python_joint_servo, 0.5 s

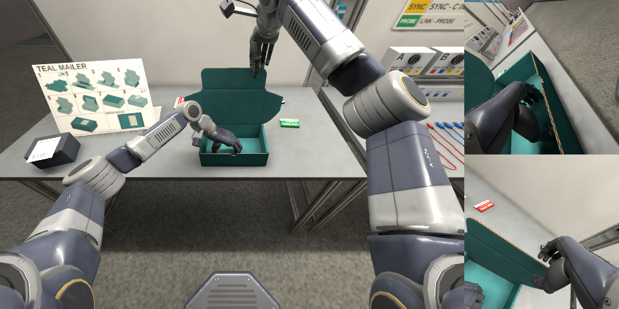R joints 7 105 -65 43 61 -86 32, 684 -73 1164, 0 0 -100, 100 1 0, 36, tips 15 22 124, 21 72 125, 4 73 125, -13 72 122, -28 74 109. L joints 21 69 -72 61 92 -71 -53, 562 25 877, 0 -1 -100, -9 100 -1, 66, tips 15 -6 124, 21 -88 126, 4 -87 125, -13 -88 121, -27 -86 110. Torso joints 541. Base. Head 0 49. Camera 110 1 1400, 66 0 -75, 0 -100 0
right.servo_j([0.124, 1.829, -1.140, 0.744, 1.063, -1.506, 0.556])
right.gripper.move(0.036)
right.move_thumb(0.015, 0.022, 0.124)
right.move_index(0.021, 0.072, 0.125)
right.move_middle(0.004, 0.073, 0.125)
right.move_ring(-0.013, 0.072, 0.122)
right.move_little(-0.028, 0.074, 0.109)
left.servo_j([0.370, 1.212, -1.260, 1.070, 1.613, -1.233, -0.929])
left.gripper.move(0.066)
left.move_thumb(0.015, -0.006, 0.124)
left.move_index(0.021, -0.088, 0.126)
left.move_middle(0.004, -0.087, 0.125)
left.move_ring(-0.013, -0.088, 0.121)
left.move_little(-0.027, -0.086, 0.110)
torso.move(0.541)
base.move(0.000, 0.000, 0.000)
head.move(0.001, 0.850)

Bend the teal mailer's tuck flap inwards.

right.servo_j([0.169, 1.740, -1.184, 0.847, 1.047, -1.445, 0.621])
right.gripper.move(0.012)
right.move_thumb(0.015, 0.034, 0.124)
right.move_index(0.021, 0.059, 0.125)
right.move_middle(0.004, 0.060, 0.125)
right.move_ring(-0.013, 0.060, 0.122)
right.move_little(-0.028, 0.061, 0.109)
left.servo_j([0.368, 1.201, -1.265, 1.055, 1.610, -1.229, -0.946])
left.move_thumb(0.014, -0.008, 0.124)
left.move_index(0.021, -0.087, 0.125)
left.move_middle(0.004, -0.090, 0.126)
left.move_little(-0.028, -0.090, 0.109)
torso.move(0.540)
head.move(-0.001, 0.850)
